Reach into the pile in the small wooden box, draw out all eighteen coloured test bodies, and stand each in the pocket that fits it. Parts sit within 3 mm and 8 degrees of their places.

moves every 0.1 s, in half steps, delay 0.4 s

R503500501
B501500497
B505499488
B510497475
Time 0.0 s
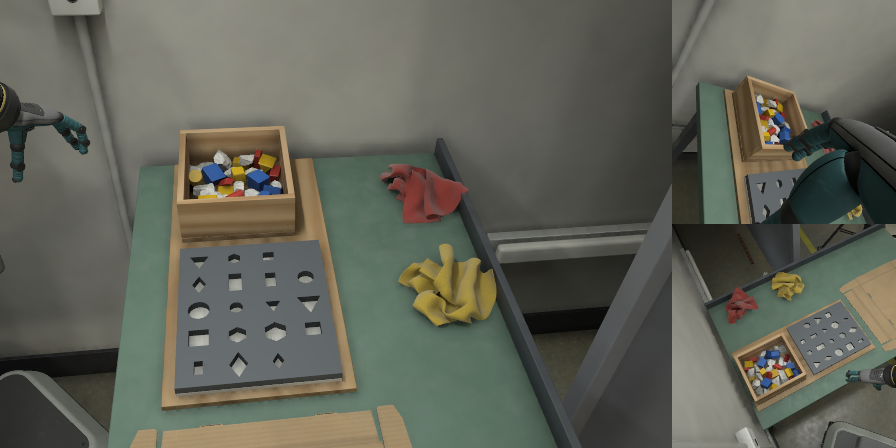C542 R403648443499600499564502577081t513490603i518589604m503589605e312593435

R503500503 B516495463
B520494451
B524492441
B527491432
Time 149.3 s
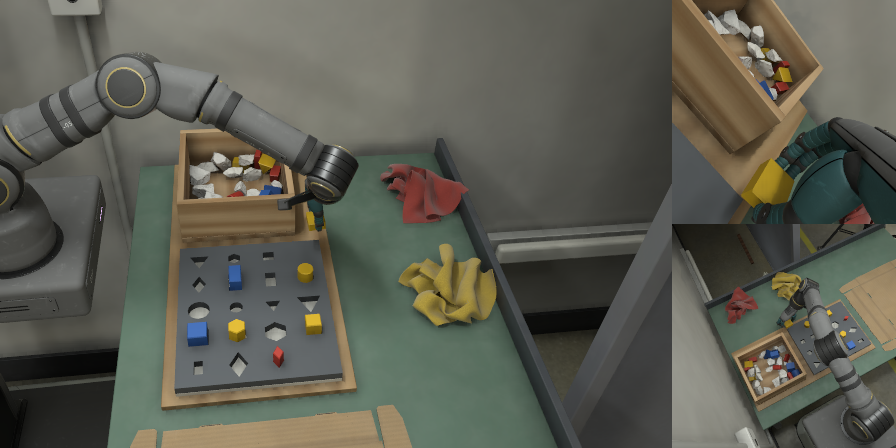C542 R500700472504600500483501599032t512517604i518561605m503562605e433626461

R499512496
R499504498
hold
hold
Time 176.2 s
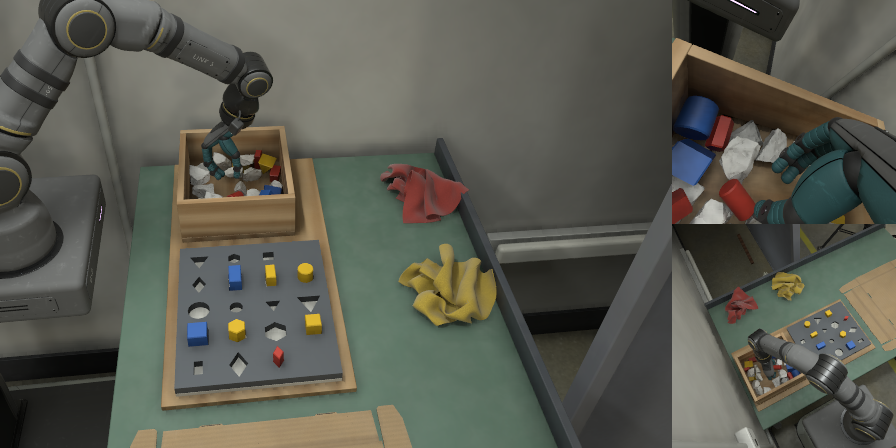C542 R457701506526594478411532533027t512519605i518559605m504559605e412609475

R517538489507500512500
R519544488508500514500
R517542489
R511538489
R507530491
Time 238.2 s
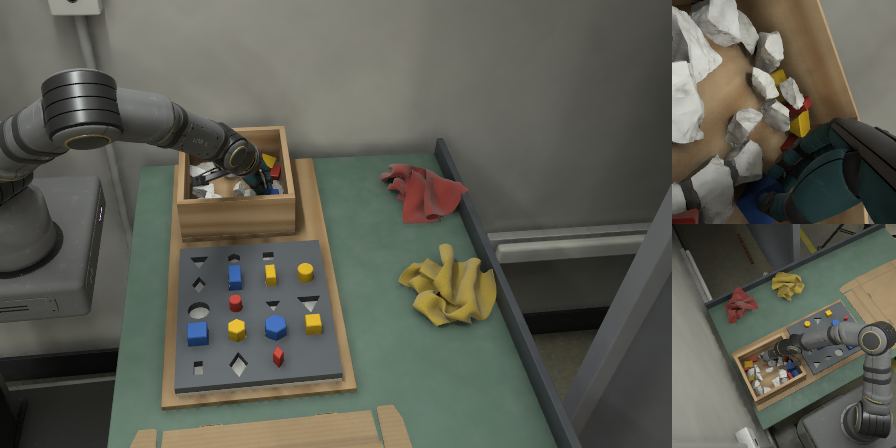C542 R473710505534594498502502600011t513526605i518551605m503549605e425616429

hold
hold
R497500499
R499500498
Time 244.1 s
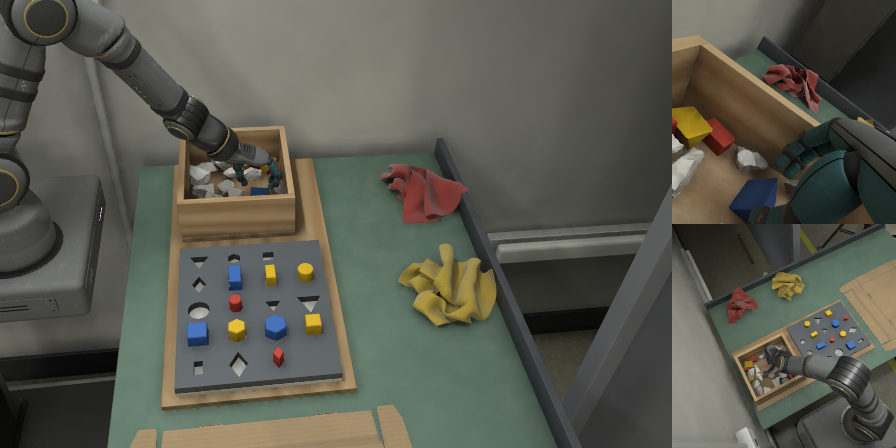C542 R471705506503598520600497501039t513513604i518565605m504565606e404599465

hold
R502504495499500498500
R504512494500500496500
R504518494500500494500
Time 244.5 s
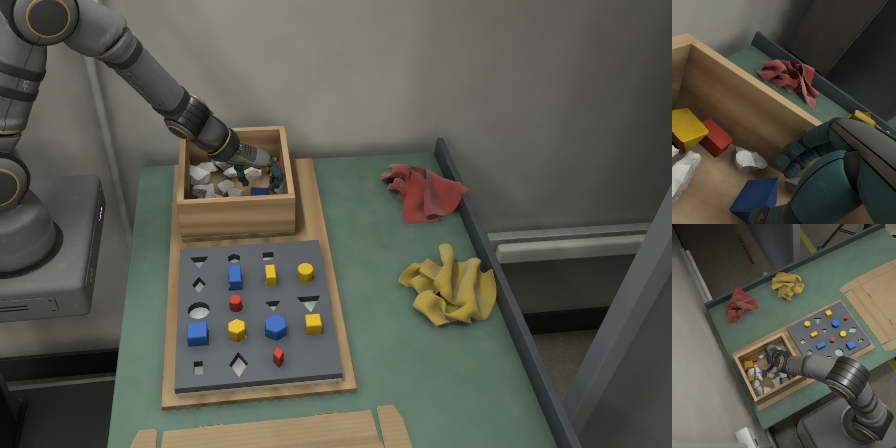C542 R471705506503598520600498498039t513513604i518565605m504565606e404600466

R503522497
R502522499
R500524500
R500522500
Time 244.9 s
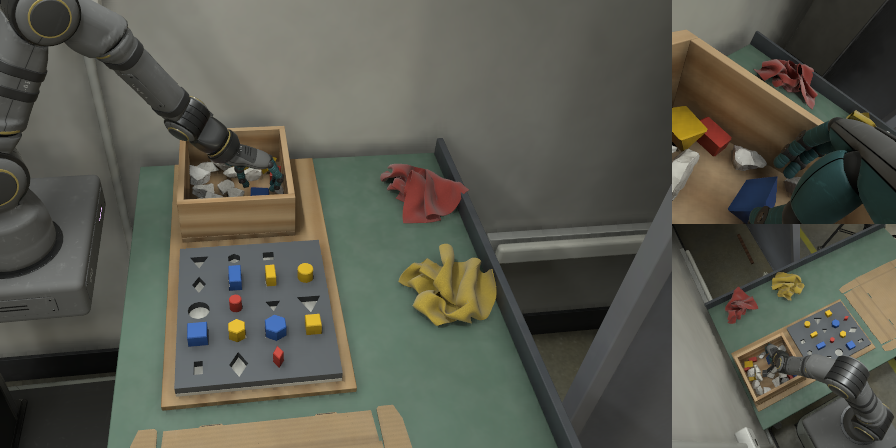C542 R472706506504598520600497498039t513513604i518565605m504565606e404600466

R498522501
R500516500
hold
hold
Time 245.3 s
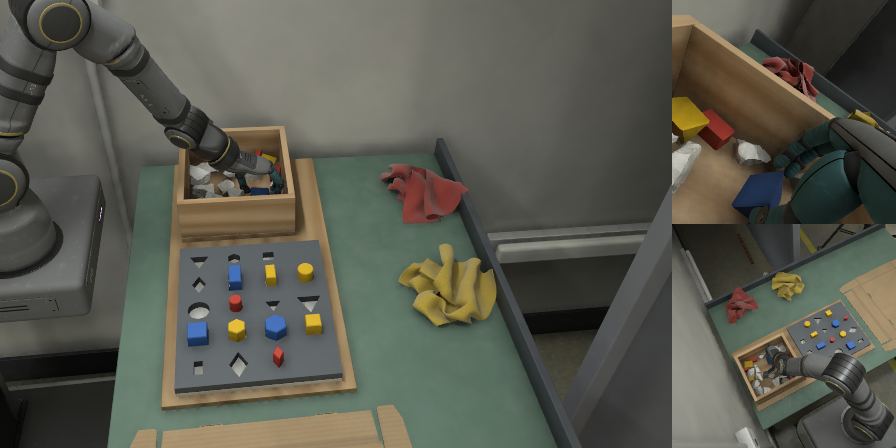C542 R472710506506598520600495498039t513513604i518565605m504565606e407602467

hold
hold
Rt500506500i500495500m500494500
hold
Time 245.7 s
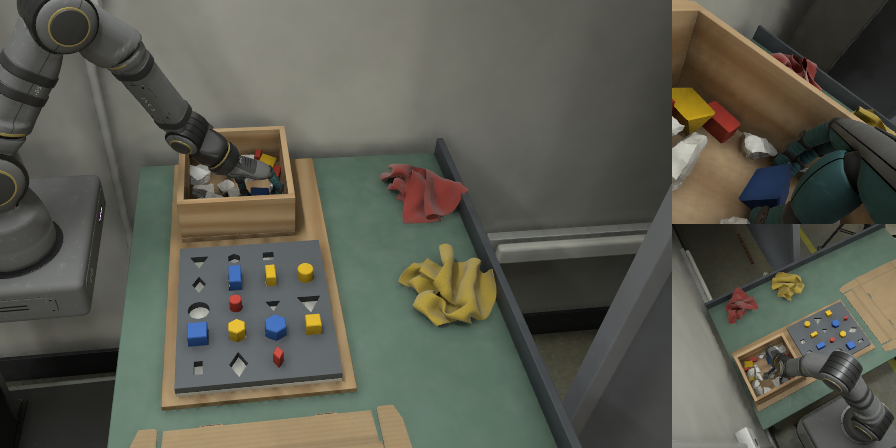C542 R472713506506598520600495498039t513514604i518565605m504565606e409603467

Ri500495500m500494500
Rt500502500i500499500m500499500
Rt500506499i499497499m500498499
Rt500511498i499494499m500497499
hold
Rt500511498i500493499m500495499
hold
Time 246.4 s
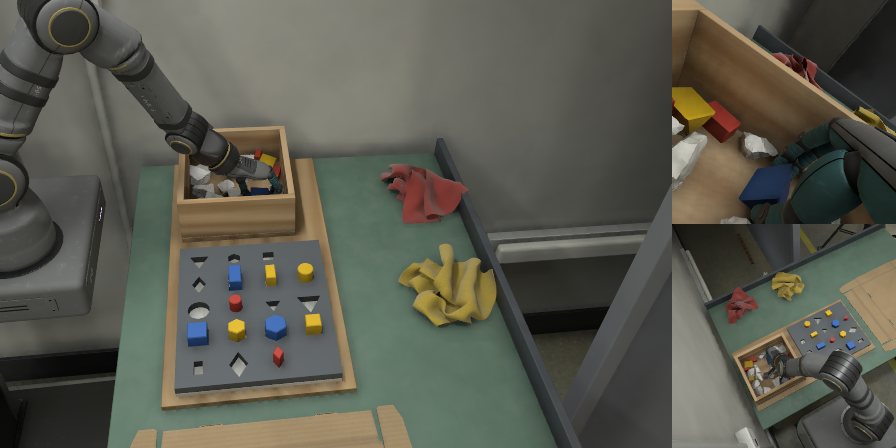C542 R472713506506598520600495498033t513516605i518562605m504562606e410603467

hold
R499492498
R499482496
R497466497
R497448497
R497424497
R498406494499500498500
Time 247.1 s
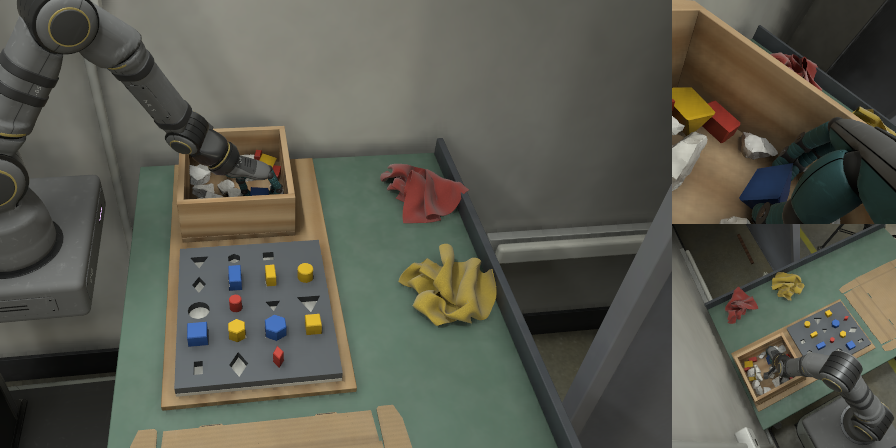C542 R472712506506598520600495498032t513517605i518561606m504561606e409603467

R506404476497502493500
R517414455495504487500
R530430431493506481500
R540444412492508478500
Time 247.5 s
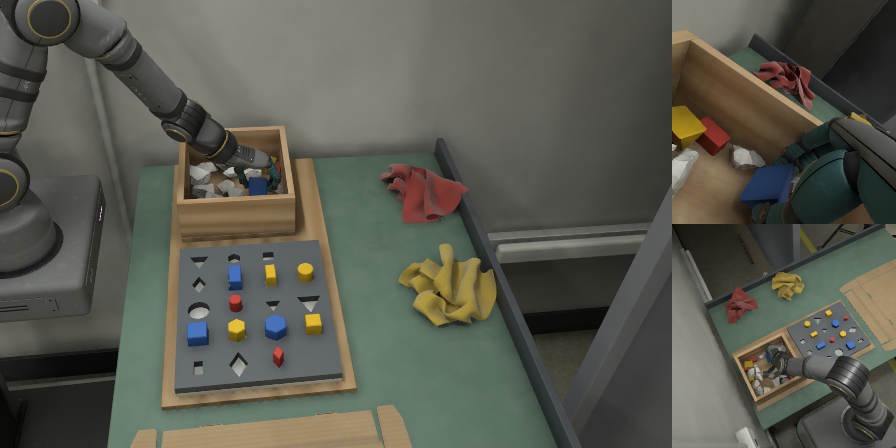C542 R471704506506598520600494498032t513517605i518561606m504561606e404600466

R549450403490510474500
R551452397490510474500
R553454397489508472500
R554456394489508472500
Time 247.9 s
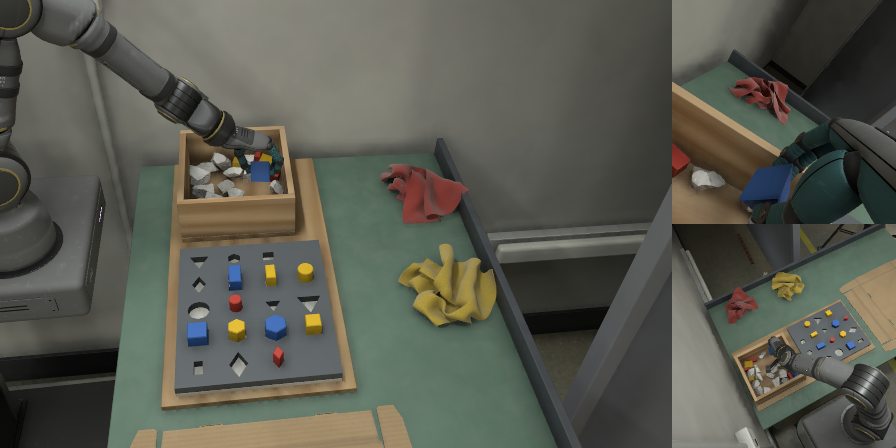C542 R474691499513598517599488496032t513517605i518561606m504561606e395594460

R555460392489506472500
R556460389489504472500
R556464387490502474500
R555468385490500474500
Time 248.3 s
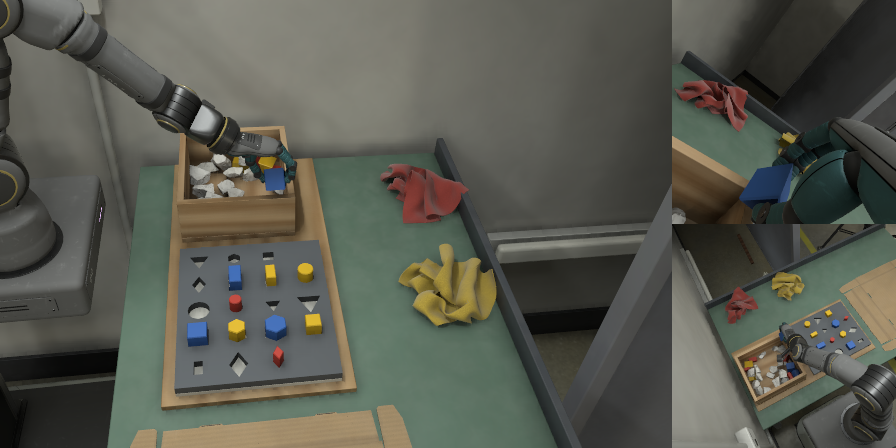C542 R482684483527596511596473493032t513517605i518561606m504561606e392593455

R547476380492496478500
R539484376492492479500
R528494376494488485500
R520504377495484491500
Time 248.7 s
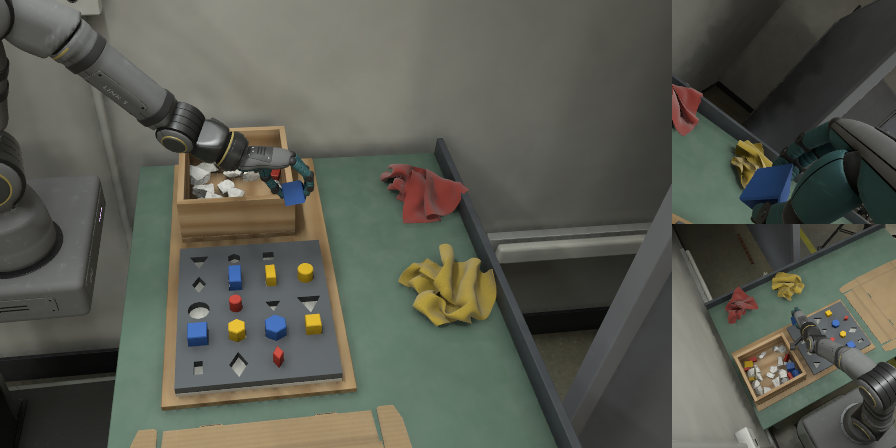C542 R491677466541591505591459492032t513517605i518561606m504561606e392592452

R505518378497482499500
R491532379498480507500
R471544385501480515500
R458554390503482520500
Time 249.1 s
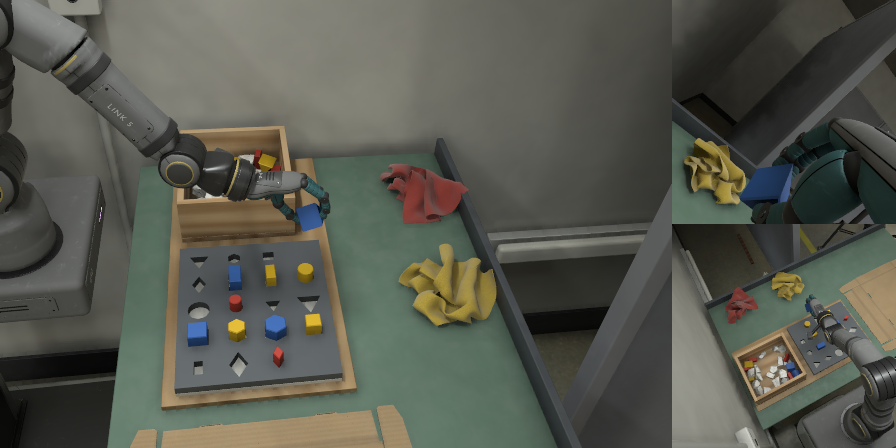C542 R498675447551586504586449497031t513517605i518561606m504561606e395593448

R449558398505484526500
R443560406506486528500
R436562415508488531500
R429560424508490531500
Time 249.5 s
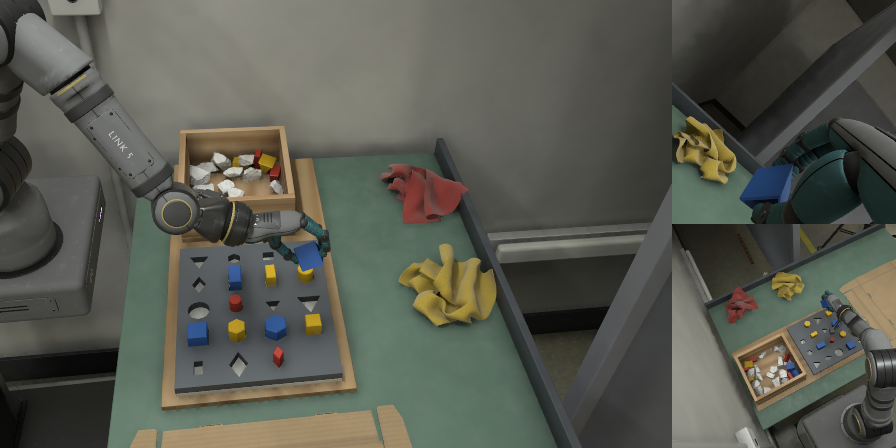C542 R497679429548588508587452506031t512517605i518561605m504561606e401595443

R422558429506492534500
R418554430507494536500t502511498
R416554431508494538500
R418554435507496536500
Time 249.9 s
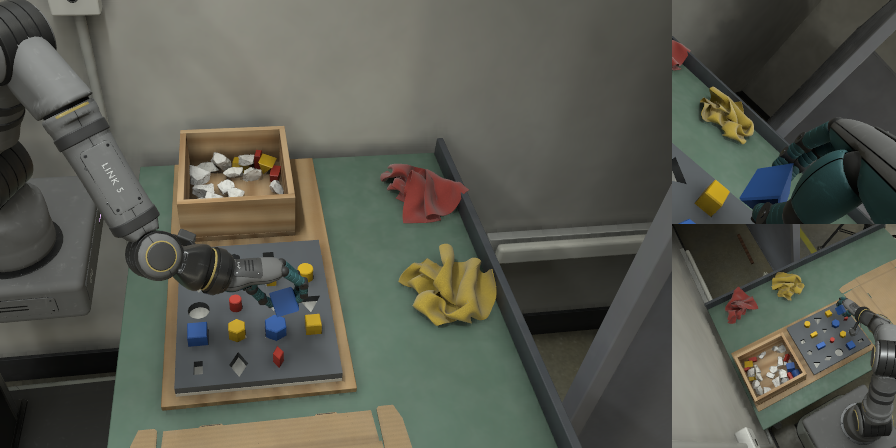C542 R487689415534593514593464512031t512517605i518561605m504561606e405598436

R431558447507498529500
R450558463503498520500
R471552481502500512500
R484542491
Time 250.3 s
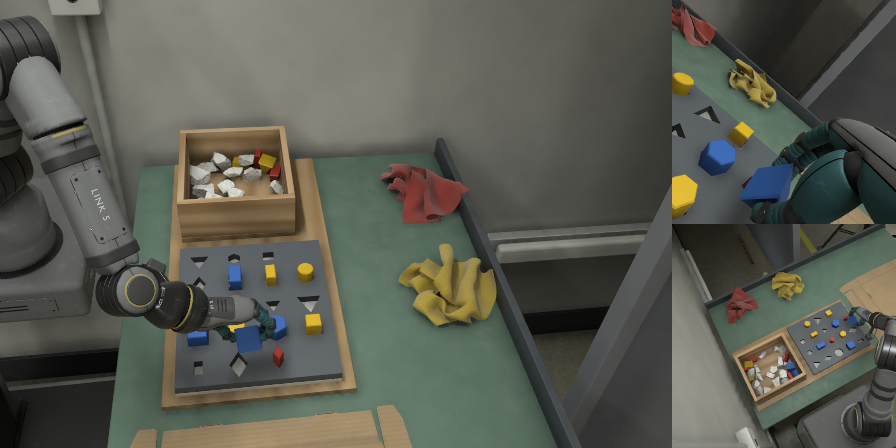C542 R474697404516597519597482514031t513517605i518561605m504561606e408600431

R493528498
hold
hold
hold
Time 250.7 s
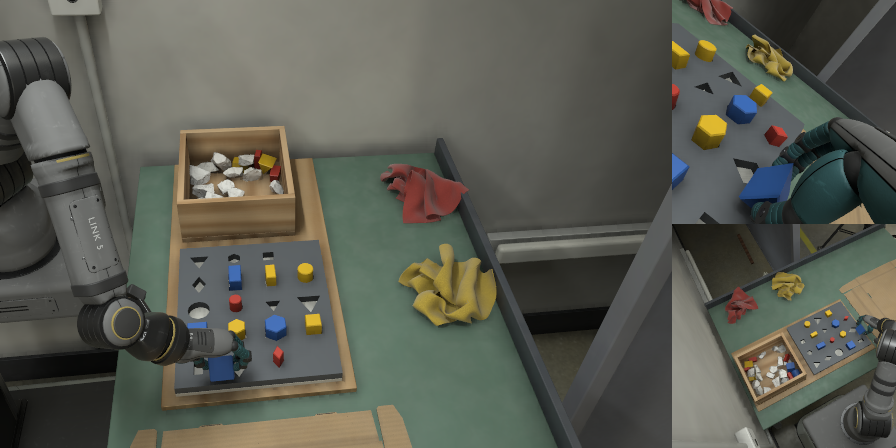C542 R466706398505598521599492515031t514517605i518561605m504561606e412604427

Rt500510498
hold
hold
R500502500501498502500
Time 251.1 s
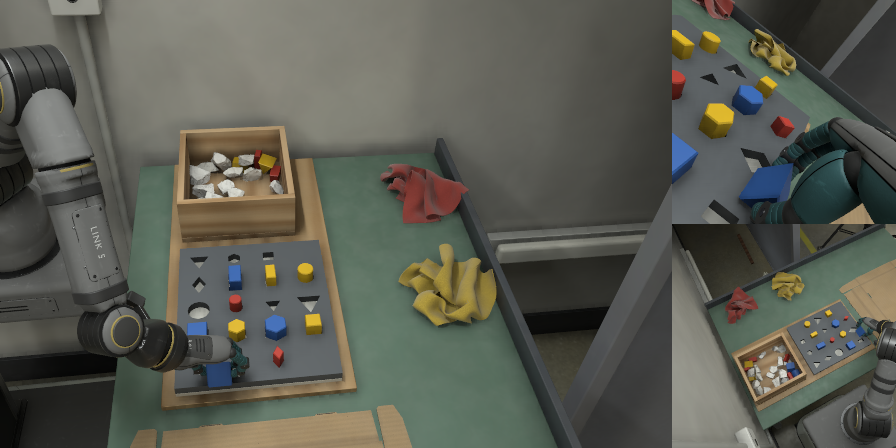C542 R465709398504598521599493514031t514517605i518561605m504561606e413606426

R498504501499496503500
R497508503500496504500
R497508503500496504500
R497506503500496504500
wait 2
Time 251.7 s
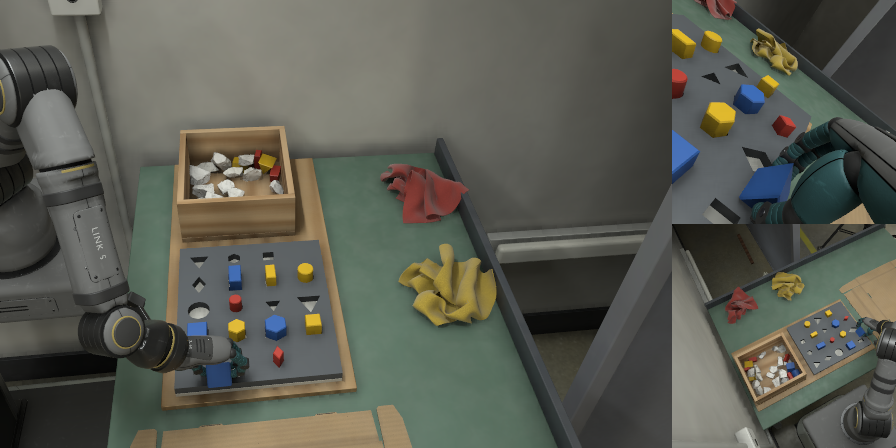C542 R465709398503598521599493515031t513517604i518561605m504561606e413606425

hold
hold
hold
hold
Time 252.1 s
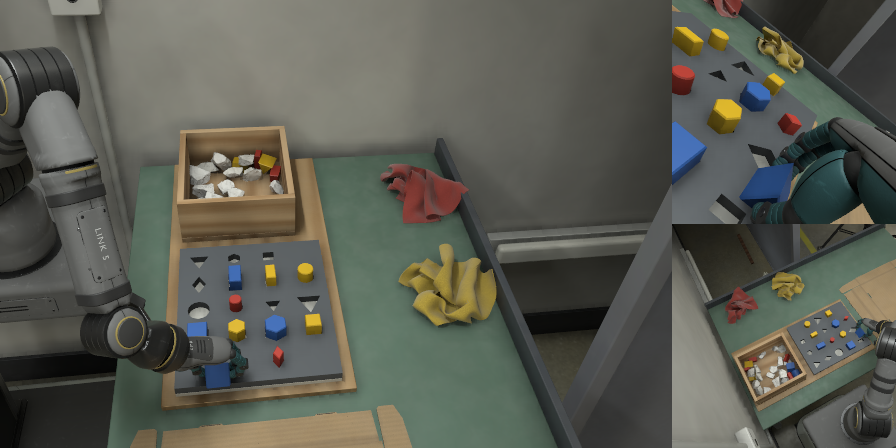C542 R464710399501598521598495517031t513517604i518561605m504561606e414607425

hold
R501502502
Rt499510498i500494499m500496498
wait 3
Rt500505499i500497499m500498499
Rt501500500i499500500m500499500
Rt500499500i500501500m500501500
Rt500498500i500502500m500502500
Rt500498500i500502500m500503500
Rt500497500i500503500m500503500
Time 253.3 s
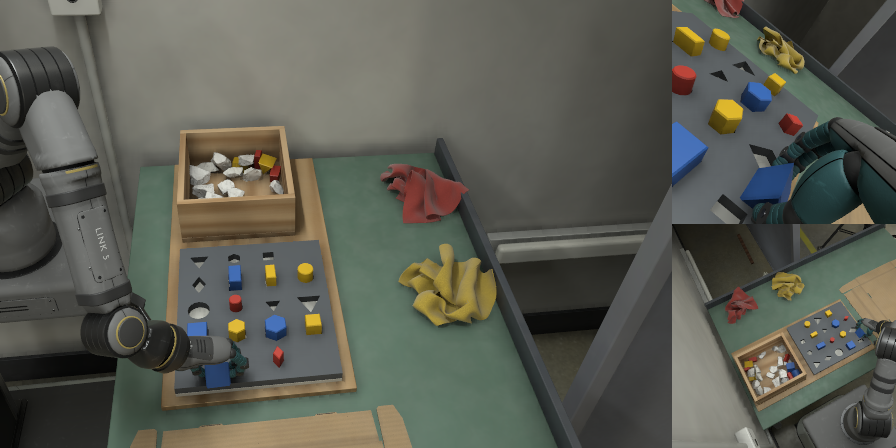C542 R464710399501598521598496517033t513516604i518561605m504561605e414607426

Rt500497500i500504500m500503500
Rt500498500i500503500
hold
hold
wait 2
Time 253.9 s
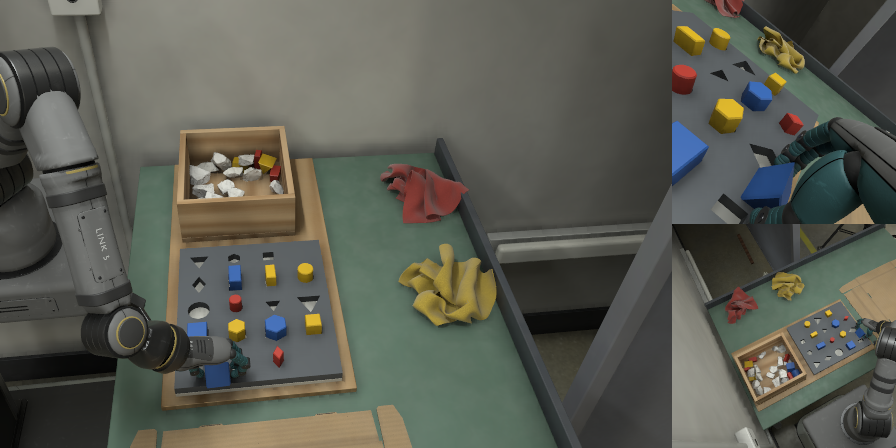C542 R464710399501598521598496517040t513513604i518565605m504565605e414607426

R501492497
R501484497
R499478498499498496500
R497476499498494494500
R497478499495484487500
R497480499494476479500
R497484499492470473500
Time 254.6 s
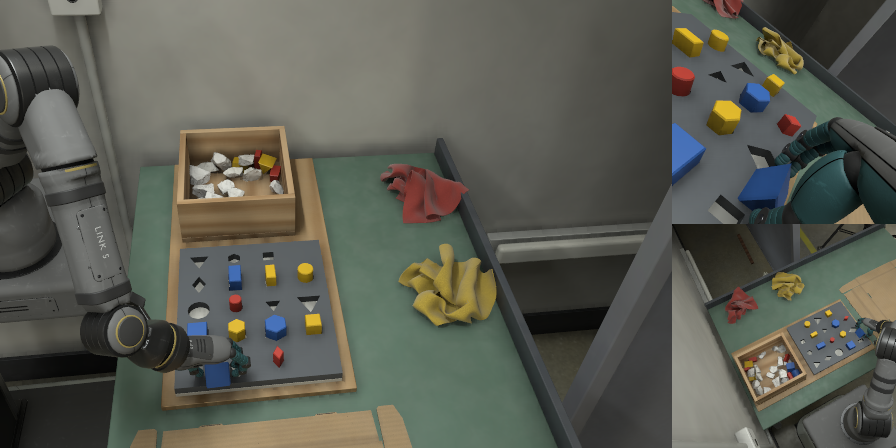C542 R464709399501598521598495517041t512512604i518566605m504566605e414606426

R495486498491466469500
R494490496491466469500
R494496496491464469500
R494498496491464469500
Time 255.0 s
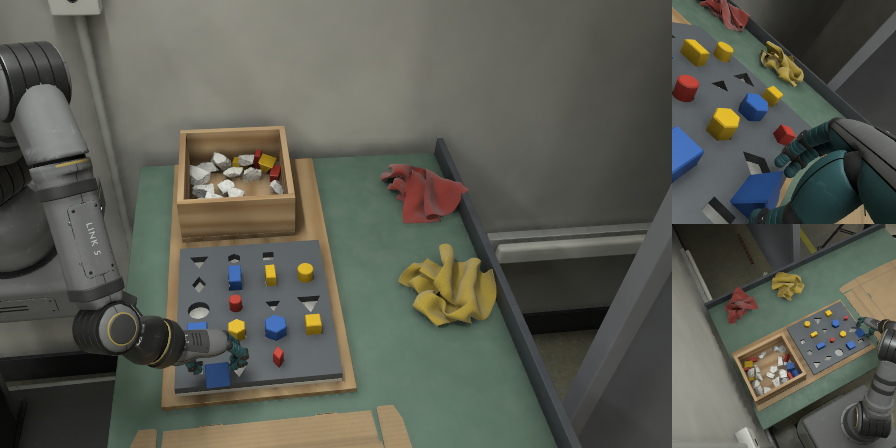C542 R464706398506598519596489526041t512512604i518566605m504566605e412605426

R492502497490464467500
R494502496490464467500
R495502498491466469500
R497502497491466469500
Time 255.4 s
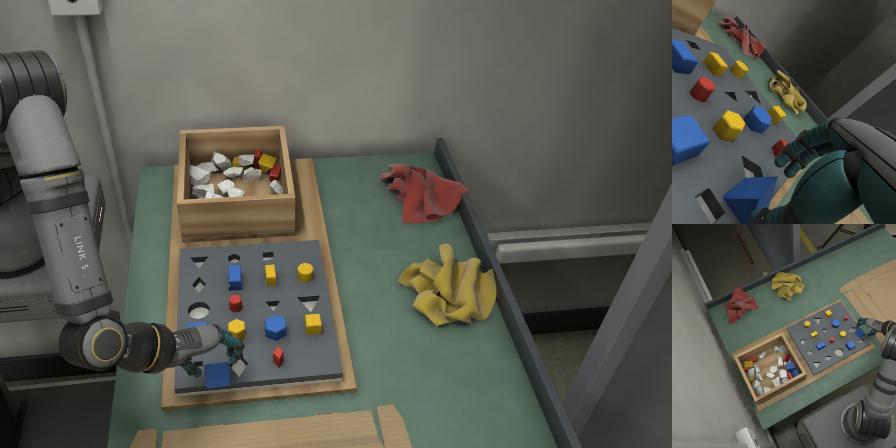C542 R464704398519597516587476544041t512512604i518566605m504566605e411606422

R497502497491466469500
R494504496491464469500
R495504493488464468500
R493504494489464470500
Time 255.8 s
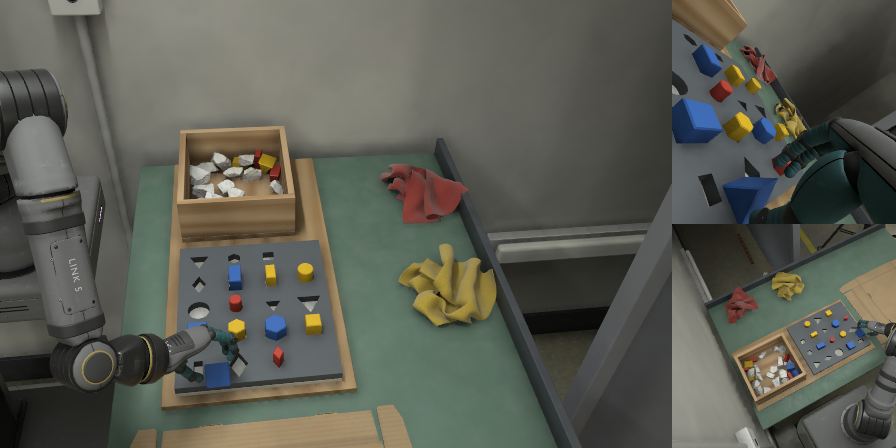C542 R463705397531594516574466559041t512512604i518566605m504566605e412609418

R495504493491464469500
R496504495491464469500
R496506495491466469500
R498506494490466467500
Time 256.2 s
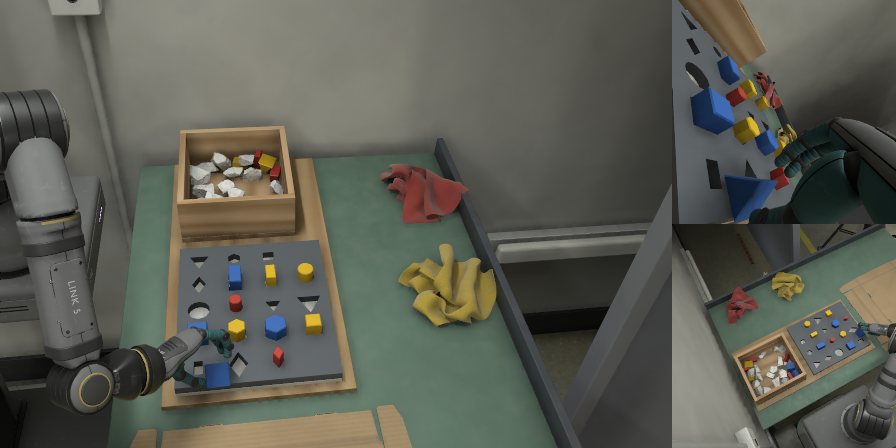C542 R463705396544588518552458574041t512512604i518566605m504566605e413613413

R497506493490464467500
R497504493490464467500
R498504494491464469500
R496506495491466471500
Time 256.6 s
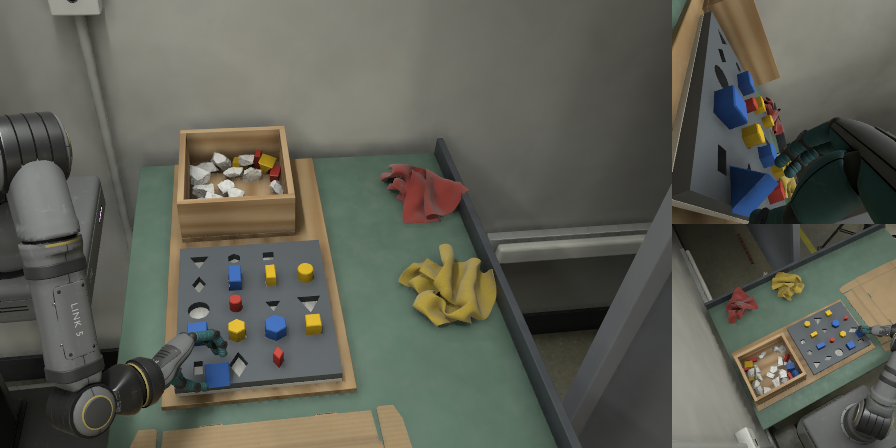C542 R462706396554581523530456585041t512512604i518566605m504566605e414618409

R497510497490468474500
R498516501493478481500
R500522504496488489500
R498524507
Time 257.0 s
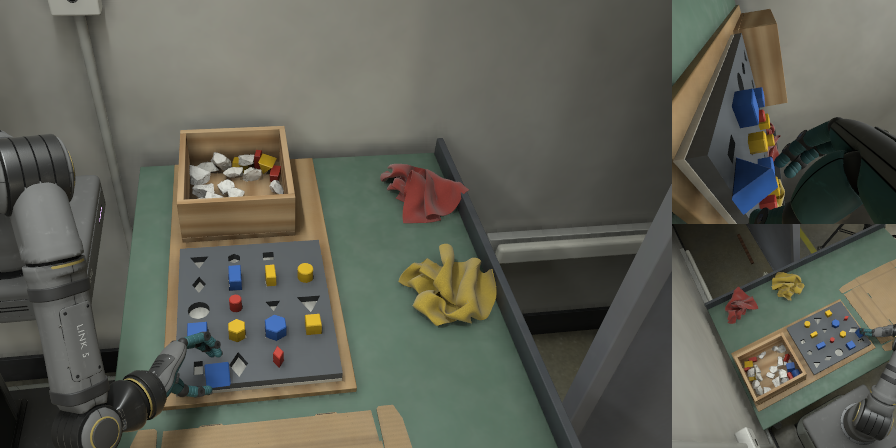C542 R462706395562572530506457590041t512512604i518566605m504566605e415624405

R499524509
R499522509
R500522511
hold
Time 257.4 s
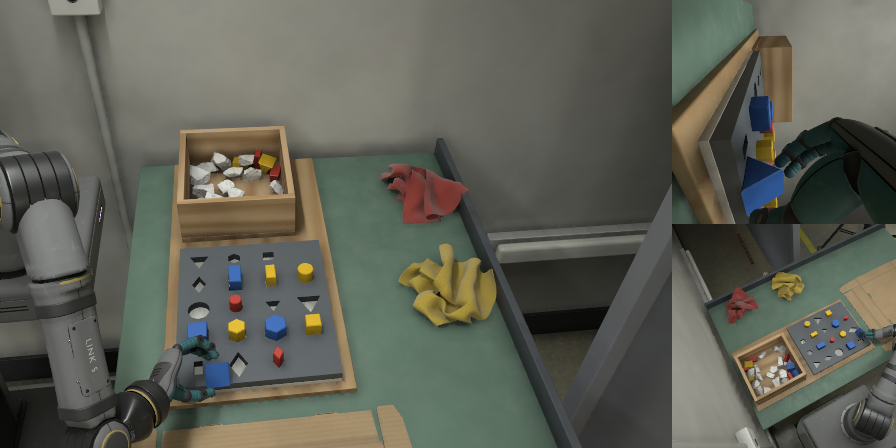C542 R462708395566567535491461592041t512512604i518566605m504566605e416628403

hold
hold
hold
R501500502500498500500
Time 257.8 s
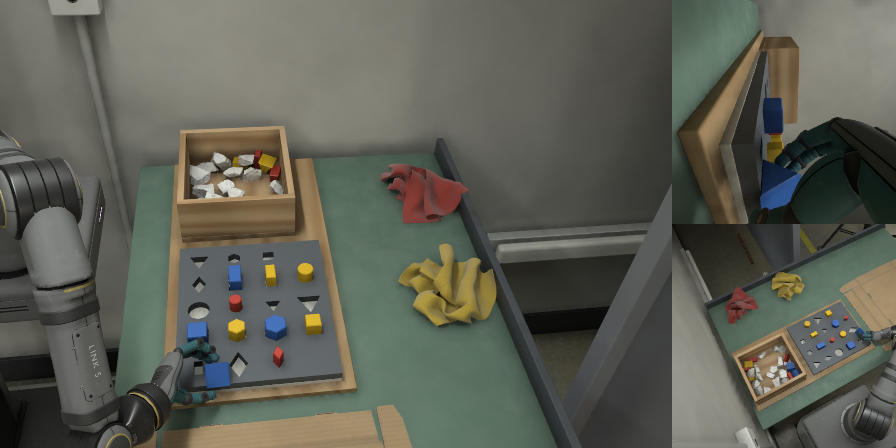C542 R462712396566567535490461592041t512512604i518566605m504566605e417630402

R499498503500496500500
hold
hold
R501498502
hold
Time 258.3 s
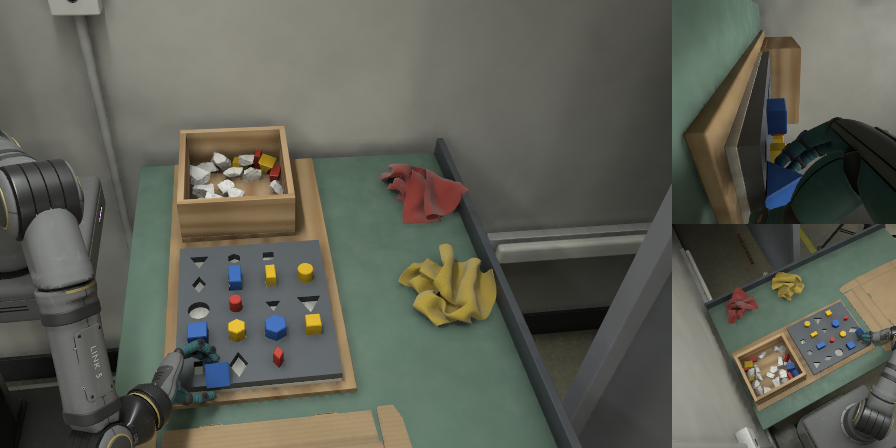C542 R462713397566567535490461592041t512512604i518566605m504566605e417631402

hold
hold
R500498500
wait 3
Rt500504500i500497500m500497500
Rt500506500i500495500m500495500
Ri500495500
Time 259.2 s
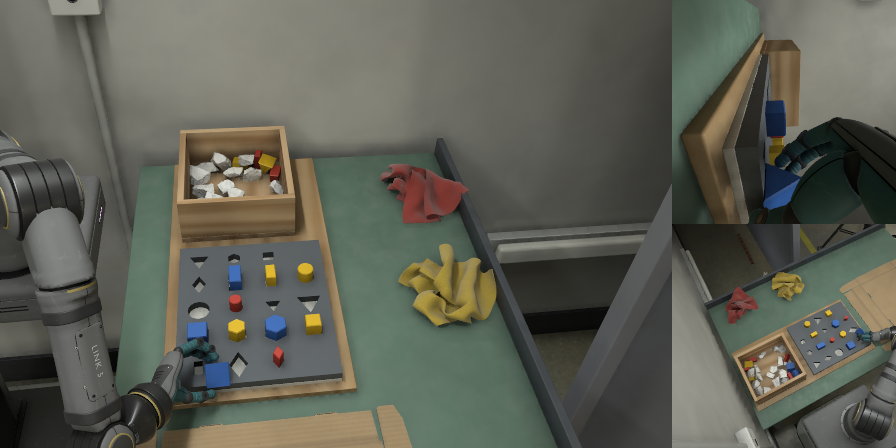C542 R461712397565567536489461591041t512512604i518566605m504566605e417630402

Rt500505500i500495500m500495500
Rt500504500i500495500m500495500
Rt500499500i500499500m499500500
Rt500504499i500497499m500500499
Rt501508498i500496499m500499499
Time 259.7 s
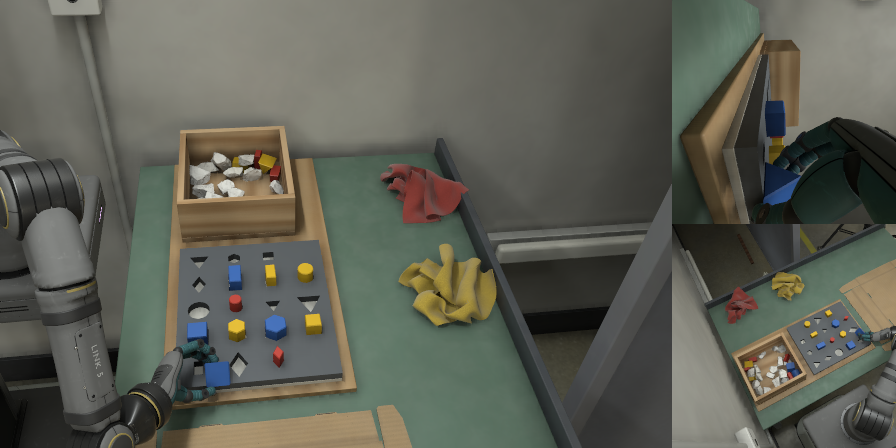C542 R461712397565567536489461591032t513517605i518562606m504561605e417630402

hold
Rt501507499i500495499m500497500
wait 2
R500494500
R500488500
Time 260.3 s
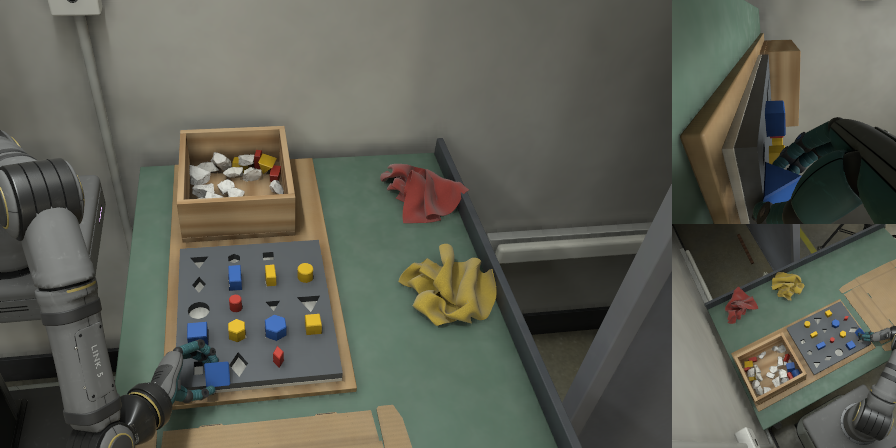C542 R461712397565567536489461591030t513518604i518561605m503561605e417630402

R500482500
R500482500
R500486500
hold
hold
